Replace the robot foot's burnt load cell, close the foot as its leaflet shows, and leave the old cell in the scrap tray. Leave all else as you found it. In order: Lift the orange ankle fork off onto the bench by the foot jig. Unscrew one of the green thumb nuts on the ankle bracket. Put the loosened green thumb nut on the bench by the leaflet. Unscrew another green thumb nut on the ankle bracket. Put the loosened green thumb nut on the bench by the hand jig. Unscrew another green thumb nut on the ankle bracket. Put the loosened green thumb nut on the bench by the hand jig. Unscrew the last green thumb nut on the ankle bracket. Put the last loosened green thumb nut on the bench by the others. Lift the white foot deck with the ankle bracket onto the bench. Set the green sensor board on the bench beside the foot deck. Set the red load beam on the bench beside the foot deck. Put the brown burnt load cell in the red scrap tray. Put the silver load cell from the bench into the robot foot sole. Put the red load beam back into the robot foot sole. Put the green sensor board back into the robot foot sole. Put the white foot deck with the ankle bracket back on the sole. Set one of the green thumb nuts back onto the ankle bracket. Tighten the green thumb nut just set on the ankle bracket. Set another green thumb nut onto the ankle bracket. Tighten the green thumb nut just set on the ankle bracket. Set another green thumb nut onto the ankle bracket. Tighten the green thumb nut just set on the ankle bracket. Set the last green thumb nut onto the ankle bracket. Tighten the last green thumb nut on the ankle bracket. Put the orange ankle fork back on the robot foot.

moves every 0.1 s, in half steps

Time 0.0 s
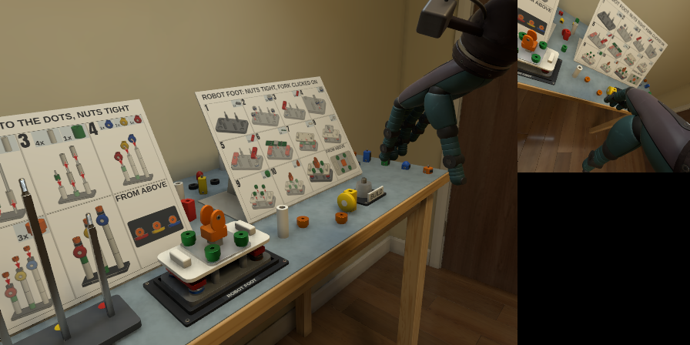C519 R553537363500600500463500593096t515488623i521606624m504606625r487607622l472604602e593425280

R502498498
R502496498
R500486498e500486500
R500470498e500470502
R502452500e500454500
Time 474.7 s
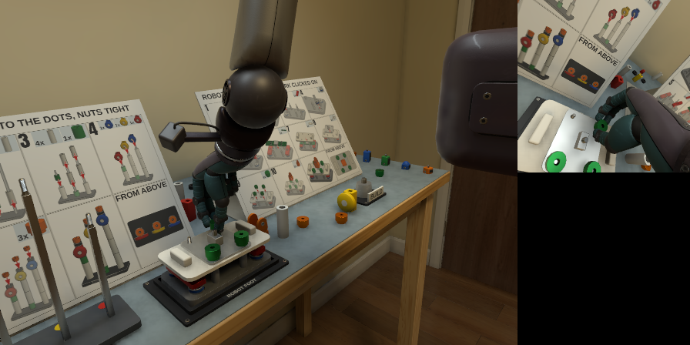C519 R480565383499600500448500585013t517533624i524559625m506562625r490543556l478542551e519428372

R506498502502580498500t500526489i497489496m499485493e455504449
R504498500500580498500t500528488
R506500500500580498500t500529488i498487496m500484493
R506500500500580500500
R506500498500580500500
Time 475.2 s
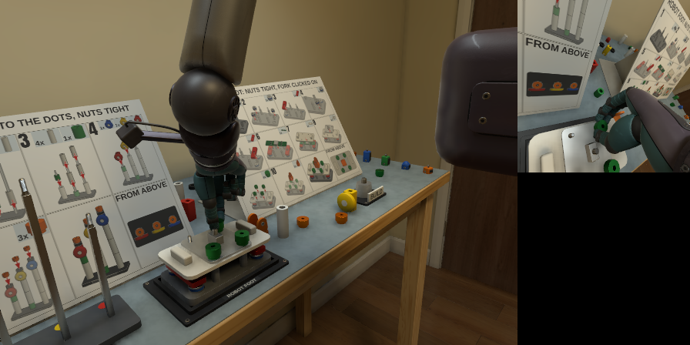C519 R480564383499600501501499600012t515532624i524558625m508562625r490543556l478542551e511429365

R506500498498580498500t501528489i497490496
R506500498498580498500t502525490i498493496m498486493
R508500498498580498500t503523491i498494497m498487494
R508500498498580500500t504521492i499496498
R508498498498580500500t504522492
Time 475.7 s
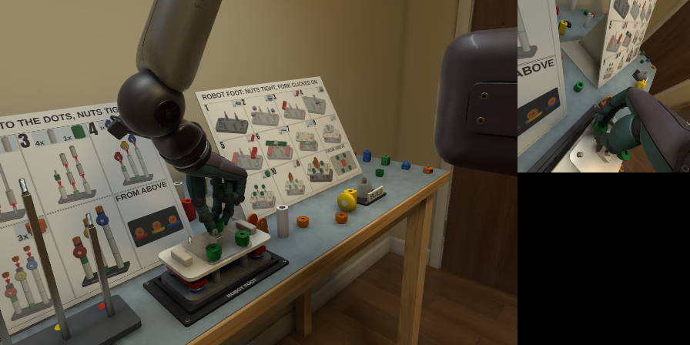C519 R480564383499600501554499584013t513532624i524557624m507562625r490543556l478542551e509434366

R506500498498580500500t504524491i498494498m498486493
R506500498498580500500t505525490m498485493
R506500498498570500500t506526490
R506500496498554500500
R506500496498540500500t509527490m498484493
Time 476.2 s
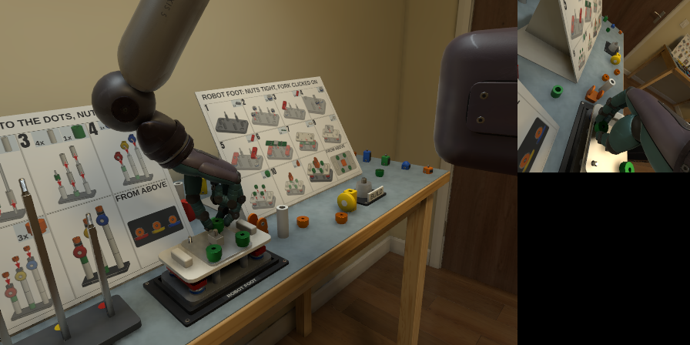C519 R480564383500600501587500550013t510532624i523556624m507563625r490543556l478542551e509440370

R504502496498532500500t510526490
R504502498498528500500
R504502498498528500500
R504502498498528500500
R504502498498528500500t511525491m500486493
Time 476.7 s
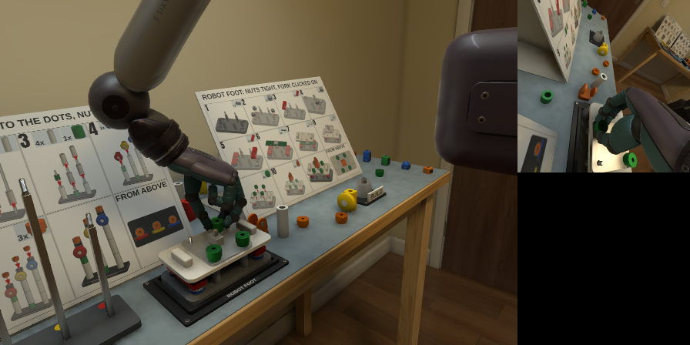C519 R481564383500600501595499531012t510532624i524557624m505561625r490543556l478542551e509443372

R504502498498528502500
R502498500500494500500
R502498500500484500500t513525491
hold
hold
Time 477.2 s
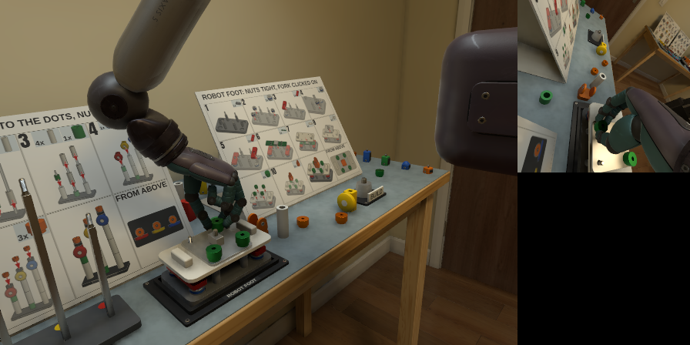C519 R481564383501600501595499532012t511532624i524557624m505561625r490543556l478542551e509443373

hold
R504498500500502500500
hold
Rt513525491
hold
Rt509517495i499496499m500491496
R502498500500498502500t502504499i500499500m500498499
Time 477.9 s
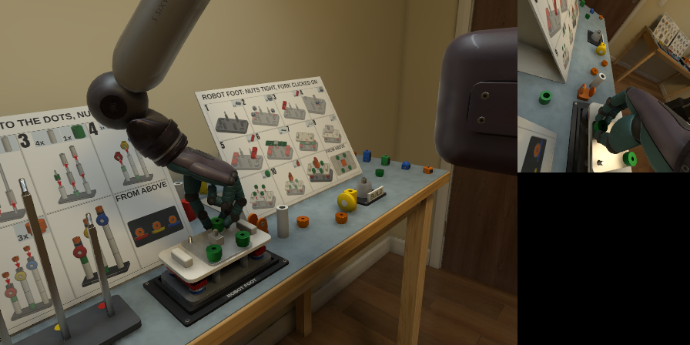C519 R481564383501600501595499531013t512532624i524558625m505561625r490543556l478542551e509443373

Rt499499500i500501500m500502500
Rt500497500i500504500m500504500
R502500502t501494500i500507500m500507500r500499501l500500501
Rt502494500i500509500m501506500r500498504l500499504
Rt503496500i499507500m501503500l500499503
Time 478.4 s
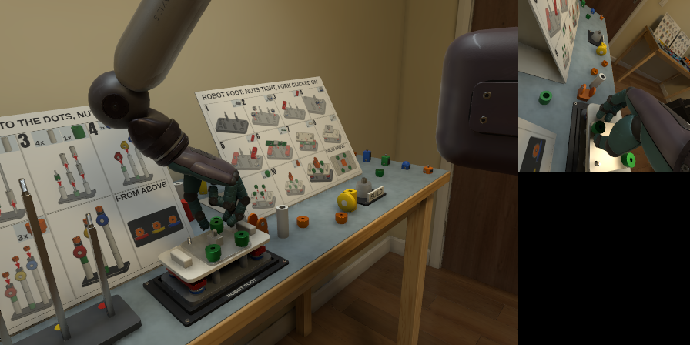C519 R481564383501600501595499532028t512525624i524566625m505568625r490541558l478541553e509443373

Rr500499507l501498505
R500494500t502500500r500499505l500500503
R502480500t501501500r500499504l500500503
R506468504500496500500r500500502l500500502
R518466514500484500500r500500502l501499503
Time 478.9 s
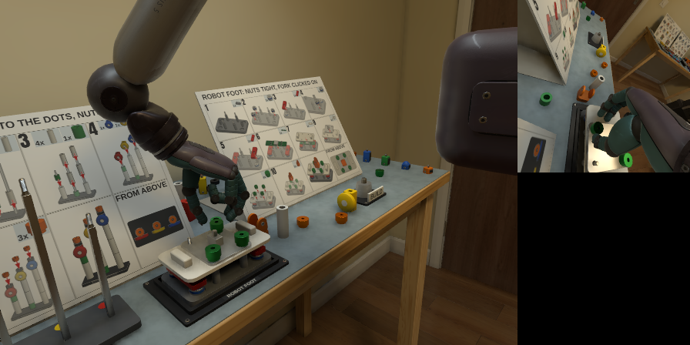C519 R481561383500600501594499533029t515525624i523569625m506568625r490540564l478540558e510441373

R536472532500470500500
R563476559500454500500
R587480585500442500500i500500501
R609484603500436500500
R619488611500434500500
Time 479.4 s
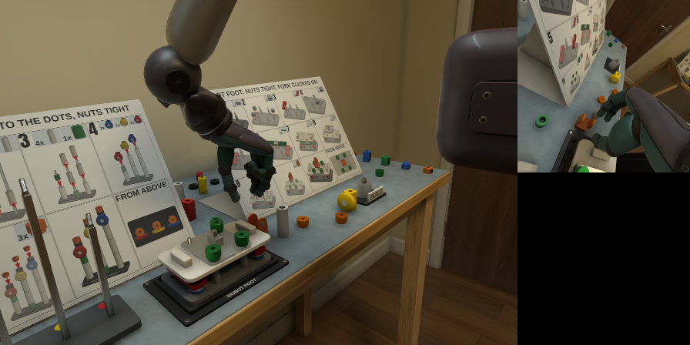C519 R495557398500600501577499563029t515525624i523569626m506568625r490540566l479539560e519431376

R623492615500434500500
R623494615500434500500
R625498615500436500500
R625500615500436500500
R625502615500436500500
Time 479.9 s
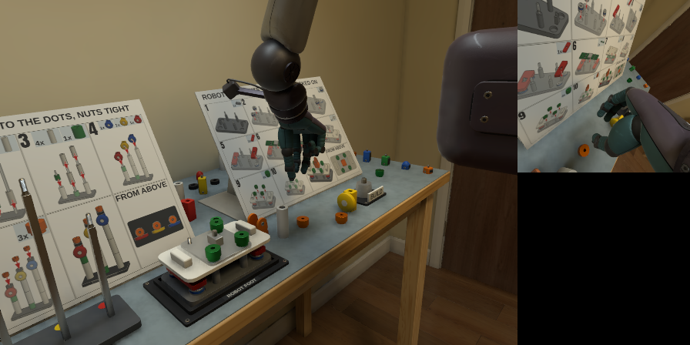C519 R520556422499600501541500591029t515525624i523569626m506568625r490540566l479539560e535422381

R625504615500438500500
R627506615500438500500
R627508615500438500500e651514562
R627510617500438500500e681528562
R625512617500436500500
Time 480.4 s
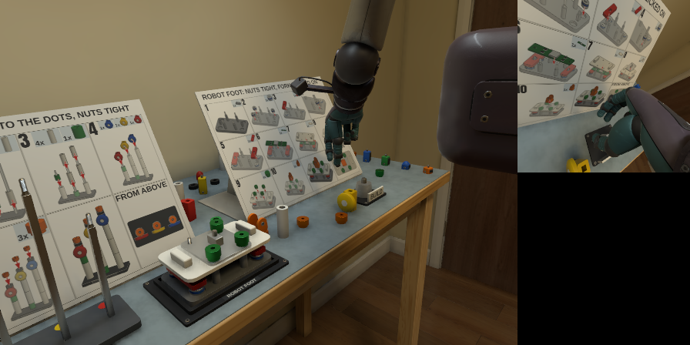C519 R544558445500600499499501600029t515525624i523569626m506568625r490540566l479539560e560423391

R625514619502436500500
R625518619502436502500
R627524621502436502500
R625528619504434502500
R619536613504436502500
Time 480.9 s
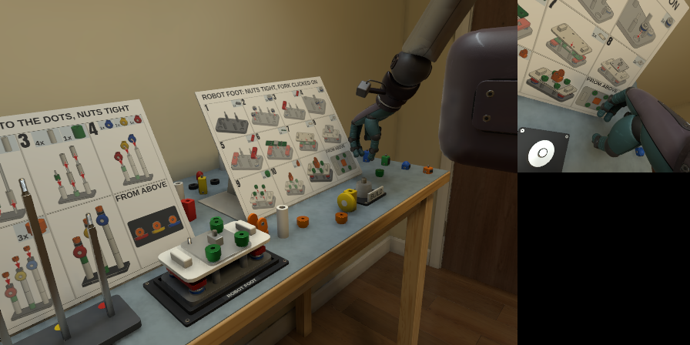C519 R568564468500600498453502588029t515525624i523569626m506568625r490540566l479539560e603439396

R607544597504442502500e642678482
R579552567504456502500
R550552539504470502500
R522538516
R508520504502492500500
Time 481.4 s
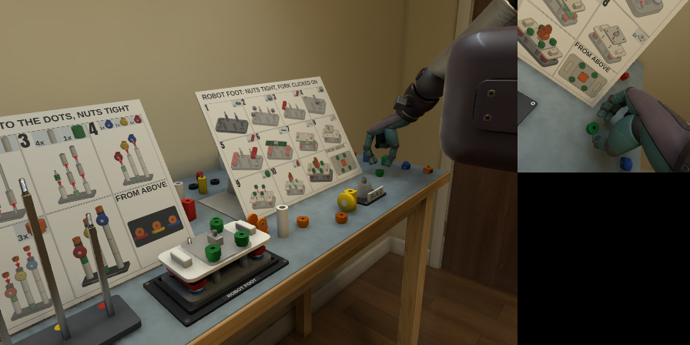C519 R580573479500600500432500574029t515525624i523569626m506568625r490540566l479539560e621467394

hold
hold
R500498498
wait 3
R498496496
hold
R498496496
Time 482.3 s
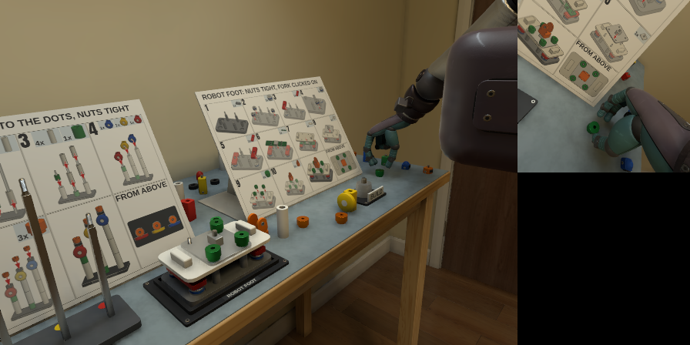C519 R580573479500600500432500573029t515525624i523569626m506568625r490540566l479539560e621468394

hold
hold
R498510496
R496522496
R496532496
R498534496
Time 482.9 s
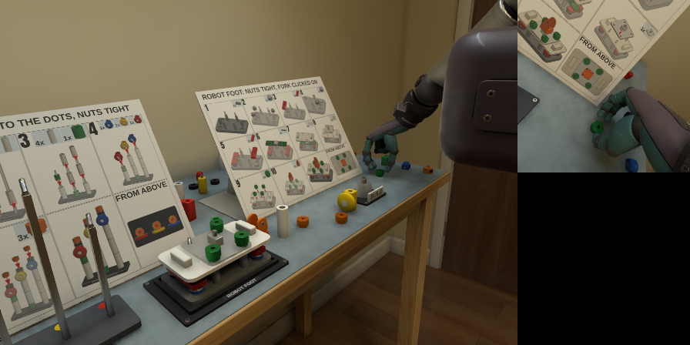C519 R580577479500600500432500573029t515525624i523569626m506568625r490540566l479539560e621470394

hold
R500512496
hold
hold
hold
Rt500505500i500494500m500495500
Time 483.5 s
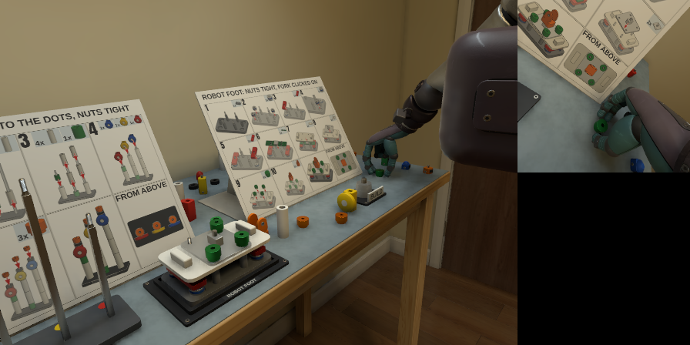C519 R580580479500600500432500573028t515525624i523569626m506568625r490540566l479539560e621473394

hold
Rt500505500i500493500m500495500
Rt500504500m500496500
Rt501508497i500494498m500496498l500500499
Rt502521493i499489496m500491496r500500497l500500497
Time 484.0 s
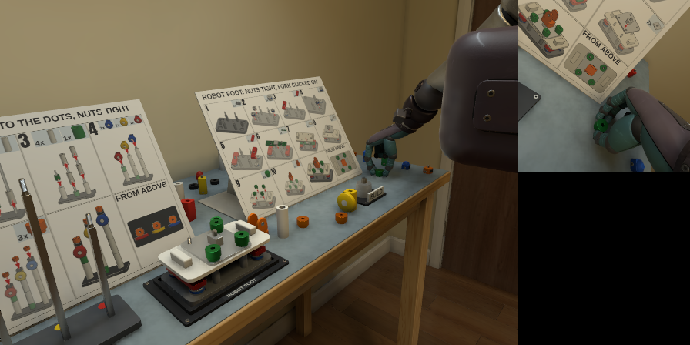C519 R580580479500600500432500573016t515531624i524562626m506562625r490540566l479539559e621473394

R498496498t503529488i498485494m500487494
R498488498m500489495l501500497
R498478498500496500500t504528489i497484494m499487495r500500497l501501498
R496462494500480500500t504526490m499488495l501501498
R490452488500456500500t503524491i497485495m499489496r500500497l500500498
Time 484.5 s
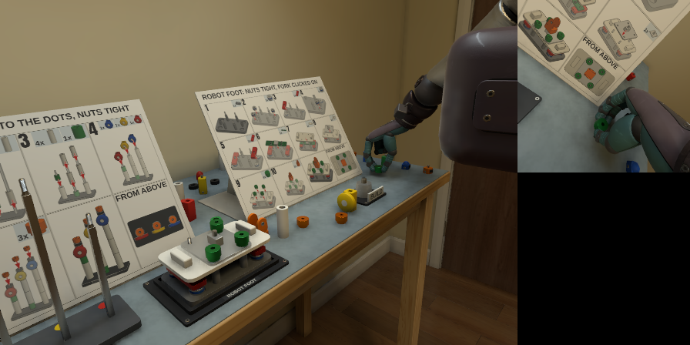C519 R579576478500600500428500569013t516533624i525561625m505560625r491540561l479540555e621471394

R478444476500420500500t502520493i497488496m500492496r500500497l500500498
R468444466500390502500t501515495i497491497m500494497l500500498
R457448454500368502500t500511496i498492497m501495498r499501497l500501498
R449454445500358502500t500509497i498493498m501497499l500501498
R441460437500354502500t499508498i499494498
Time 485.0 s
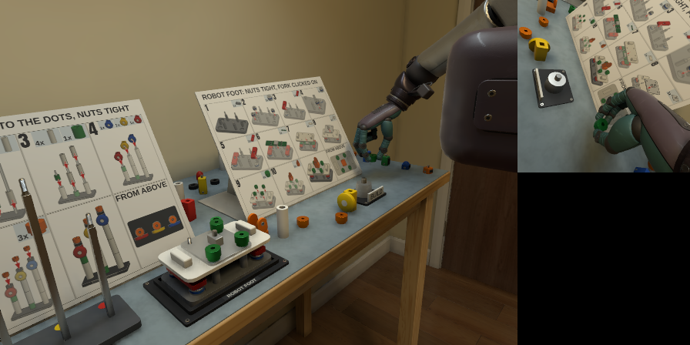C519 R572566471500600501400500496014t516532624i524561625m506561625r490541557l479541552e617475397

R437464433498352500500t500511497i498493498m500495498r500501499l500501499
R433468429498352500500t500514496i498491497m500494498
R429470425498352500500r500502499
R423472421498352500500t500513496m500495498e390486533
R417472415498350498500i498492497e400470525
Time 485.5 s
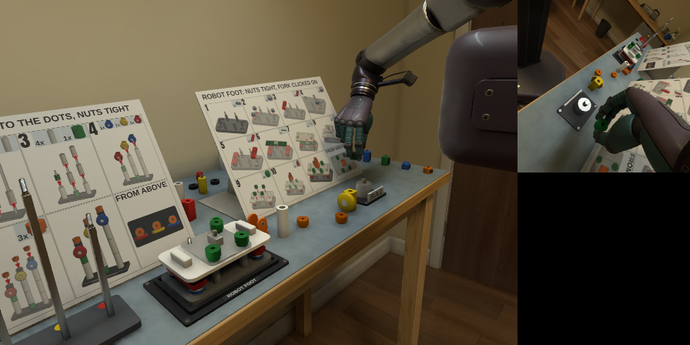C519 R557560457499600501452501413014t516532624i524561626m506561625r490543556l478542551e596475405

R407474407498350498500t500512496
R399476397498352498500t500511497m500496498
R389478387498360498500t500512496
R381480379498372498500t500513496m501495498e412440501
R375484373500398498500t500515495i498491497m501494498e418452497
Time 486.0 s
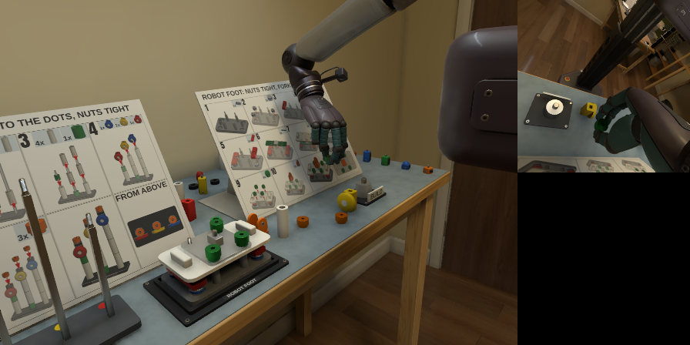C519 R536556437500600500545500411014t515532624i524561625m506561625r490543556l478542551e579464408

R373486371500426498500t500516495i498490497e416466495
R373488371500458500500e422478493
R373490371498484500500t500515495e420494493
R373494371498504500500t500514495e422504491
R373496371498516500500t500513496i498491497e422510489
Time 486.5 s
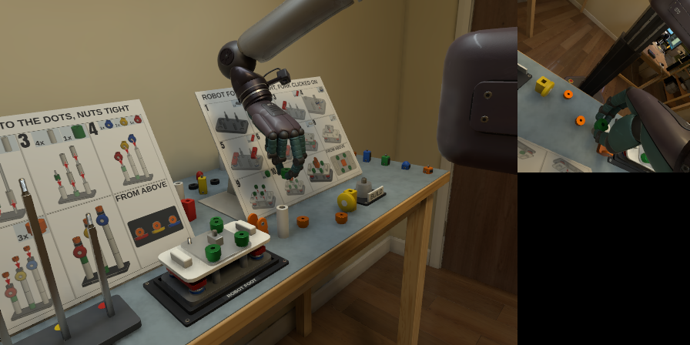C519 R509554411500600500564500423014t515532624i524561625m506561625r490543556l478542551e563459407

R373500371500524500500t500512496m500494497e422516487
R373502371500530500500
R373506371500536502500i498492497
R375510373498540502500t501514496i498491497m500495498
R385516383498540502500t501516495m500494498
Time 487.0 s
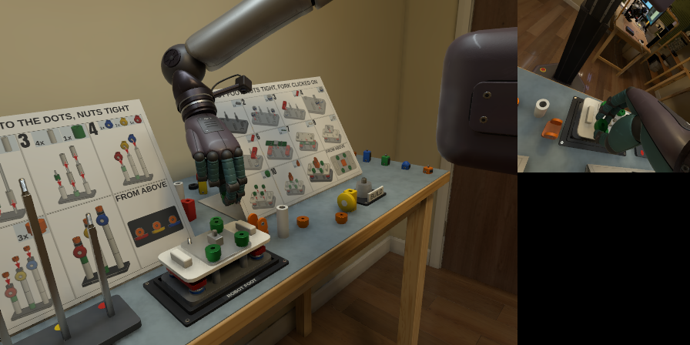C519 R483556386501600500545500411014t515532624i524561625m506561624r490543556l478542551e546463404

R399522395498538502500t501518494i498490496e436536479
R427530423500530502500m500493497
R453532451500520502500t501517495i498490497
R478526476
R492514490t501517494
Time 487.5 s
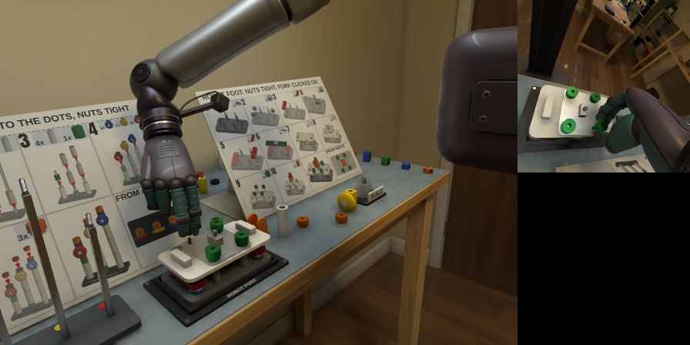C519 R471561374500600500530500405014t515533624i524561626m506561625r490543556l478542551e537468400

Rt501516494
Rt501514495i498491497m500494498
Rt501512496m500495498
hold
hold
hold
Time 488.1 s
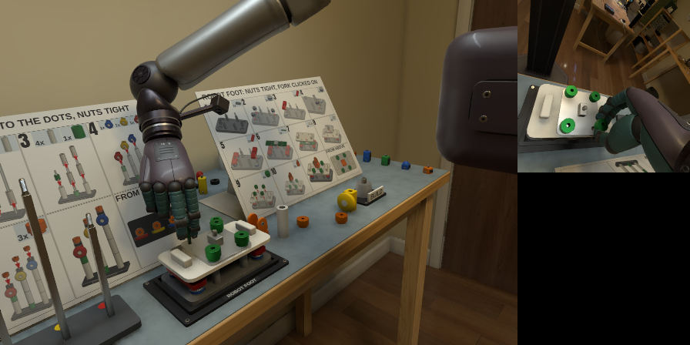C519 R470562373500600500530500405014t515532624i524561626m506561625r490543556l478542551e536469400

R506500502
hold
Rt500514496m500494498
hold
hold
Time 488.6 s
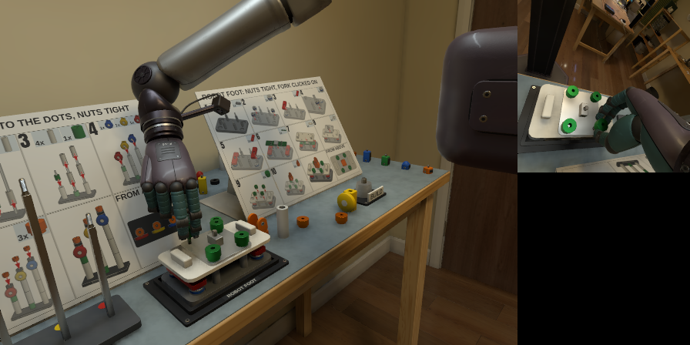C519 R471562374500600500530500405014t515532624i524561626m506561625r490543556l478542551e537469400

R502502500
R502506502t500512496m500495498
R502508502t500511497
R502510502i499492498
R502508500
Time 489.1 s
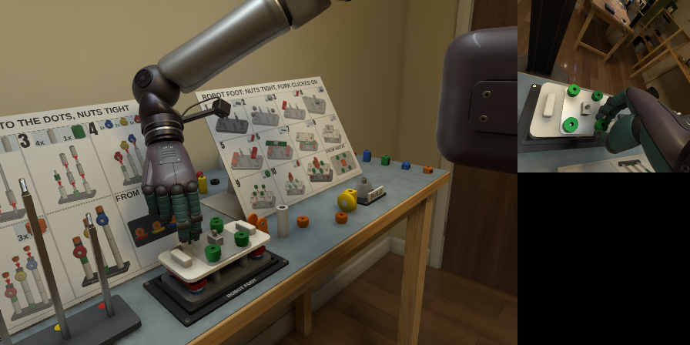C519 R471563374500600500530500405014t515532624i524561626m506561625r490543556l478542551e536470400

R502508500500504500500m501496498
R504504500500522500500t500510497i498493497
R506502500500546500500t500509498m501497499
R506498500500582500500t500508498i498494498
R506498500500612500500t502510497m500496498
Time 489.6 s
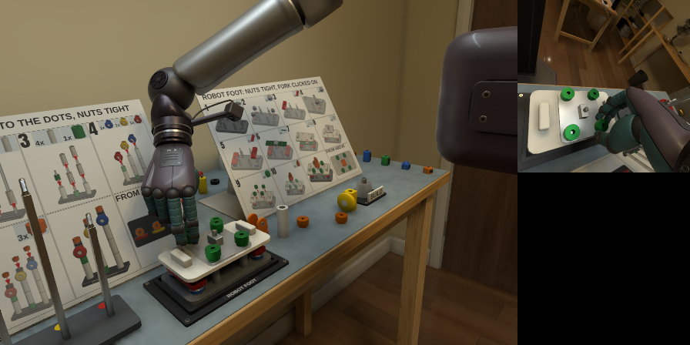C519 R471564374500600500501500400015t513532624i524561625m507562625r490543556l478542551e541469402

R504498498500634500500t503511497m500495498e602458529
R502498498500644500500
R502498496500648502500t503510497i498493498
R502498496500648502500
R500500494500648502500
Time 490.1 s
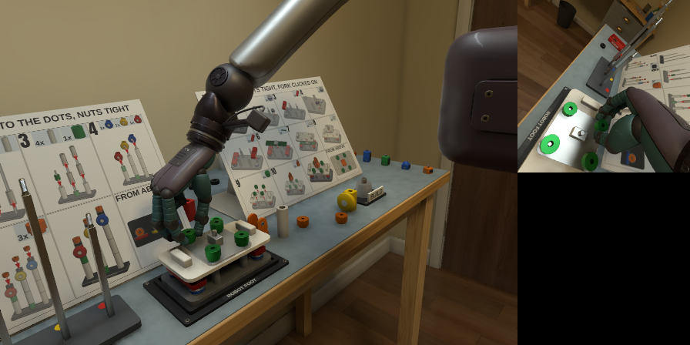C519 R471565373501600500417501444015t514531624i524560625m506561625r490543556l478542551e555455405

R500498496498648502500t503512497
R500498498500648502500t504514496e343372376
R500496502502648502500t505516495
R502498504506644500500t506515495
R502496506506640500500t506515496e362462360
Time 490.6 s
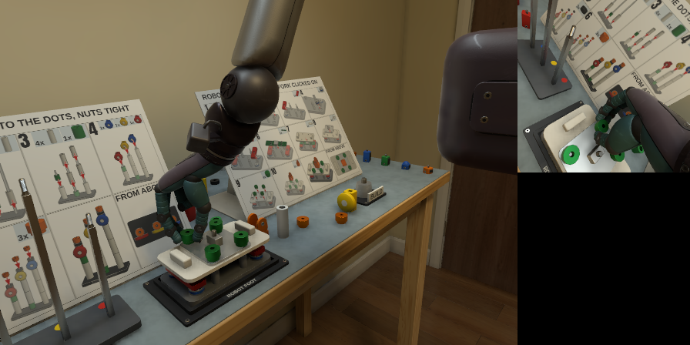C519 R470565373500600498409501540015t514531624i523559625m506561625r490543556l478542551e528432384

R502498506506636498500t506516495i499494498m500495498
R500496506506632498500t505518495i499493498m500495498
R500498504504634498500t503518494i499492497e425508411
R500496504504638498500
R502498502502644498500t502517495i499494498m500497499
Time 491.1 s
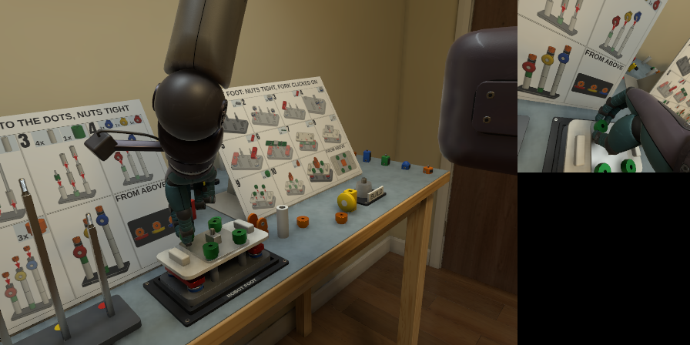C519 R470565374499600500479500598014t516530624i524559625m506560624r490543556l478542551e509431363

R504498500500646498500
R506500500500648498500
R506500500498648498500t502515496
R506500500498648498500i499495498m500497499
R506498500498648498500t503514496i499496498m500498499
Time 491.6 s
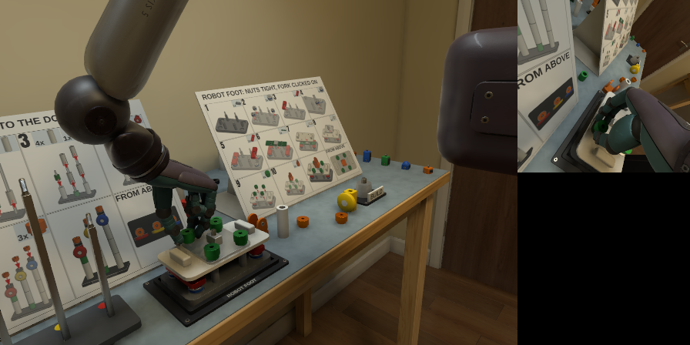C519 R470565374500600500572500569015t514530624i524558625m506560625r490543556l478542551e504441364

R504498502500648500500
R504498502500648500500t504513496i499497499
R504498502500648500500t504516495i499495498m500496498e525562564
R506500500498648500500t505519494i498494498m499494497e551568591
R504500500498640500500t505520494i498492498m499493497e575572607
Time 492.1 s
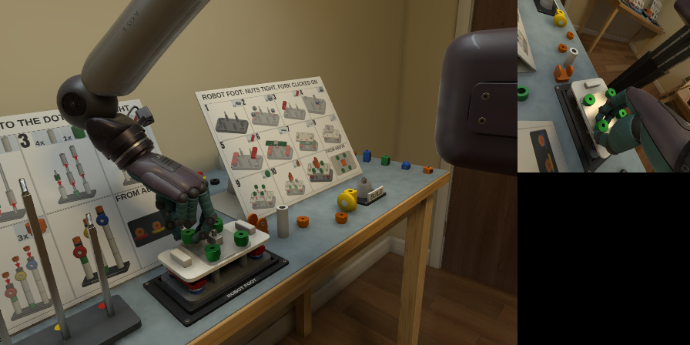C519 R471565374500600501597500475014t515531624i523560625m506561624r490543556l478542551e507453375

R504498500498626500500t505521493i498491497m499492497e587570607
R502498498498596500500t505522492m500491497e575558583
R502498500498560500500t504520493m500492497
Rt503519493m501493497
R502498500t502517494i499492497m500494497
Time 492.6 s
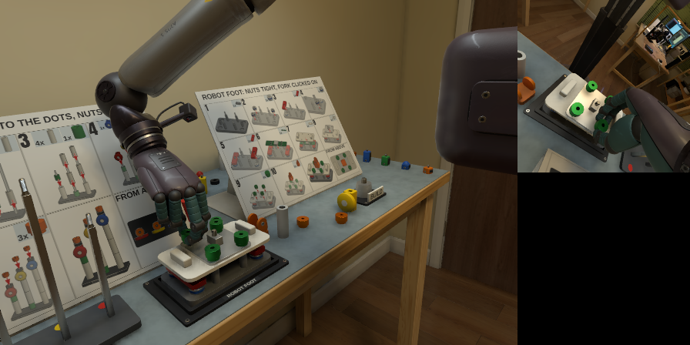C519 R471565374501600500571499430014t516532624i524560625m506561625r490543556l478542551e520463390

Rt502516495m500494498
Ri499493498m500494498
Rt501511497i499495499m500496499
R502498500500496500500t500504499i499498499m500498499
R504496500500488500500t500499500i500501500m500501500
R502490500500466502500t500497500i500503500m500503500
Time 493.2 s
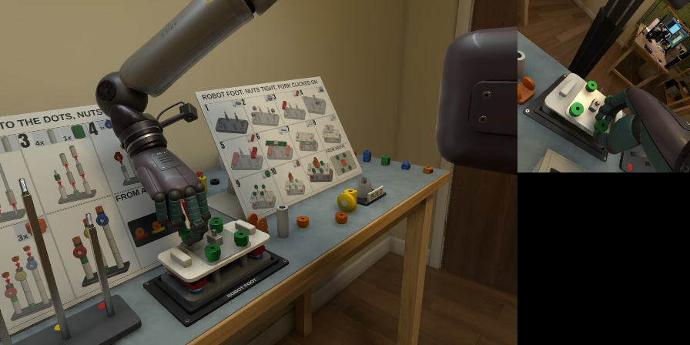C519 R471565374501600500572499431016t516531624i524561625m506562625r490543556l478542551e520463390

R502486500500440502500t500495500i500505500m500505500
R502488498500404502500t500494500i500507500m500506500r500500503l500499501
R502492498502376500500t500496500r500499504l501498505
R502494498502356500500r500498507l500499504
R502496498502348498500t499500500r500499504l500499503
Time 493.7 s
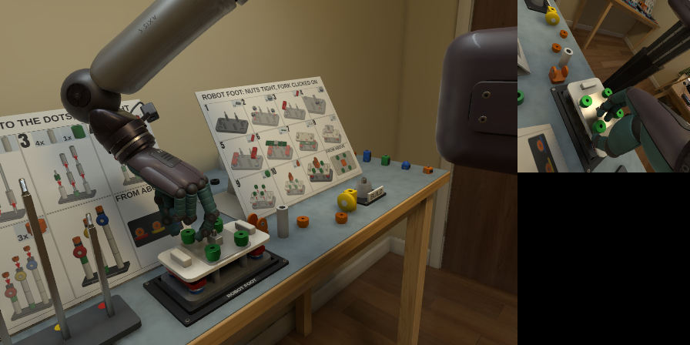C519 R471563374499600500599501489029t516525624i524568625m506569625r490542560l479540555e513459383

R502496500502344498500r500501503l500500502
R504498502502344498500m501502500r500500502
R502496500500344500500m501501500l500500502
R502496498500344500500r500500502
R502496496500344500500r500500502l500500502
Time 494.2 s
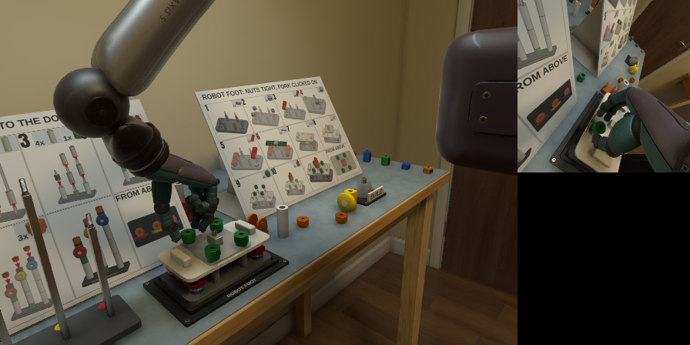C519 R470563374500600500556500583029t515525624i524569625m506569625r490541564l478540557e511447377

R504496496500344500500
R504496496500344500500r500499501l501500501e548440515
R504498496500344500500
R506498494500344500500l501499501
R506498494498344500500e585468551
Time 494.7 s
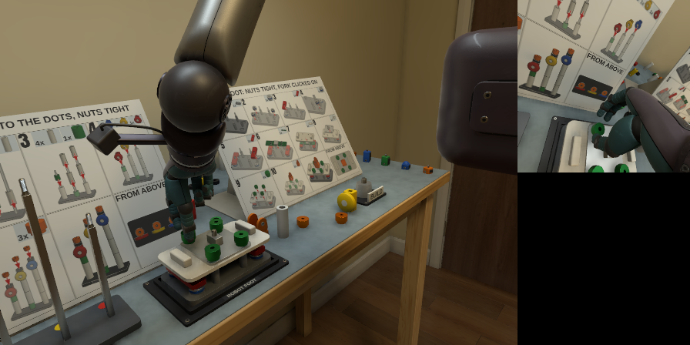C519 R470562375500600500453500588029t515525624i524569625m507569625r490541566l479540559e520435380

R508498494498344500500
R510498496498346500500
R510498496498344502500
R510498500500344502500
R512498504500344502500e621586589
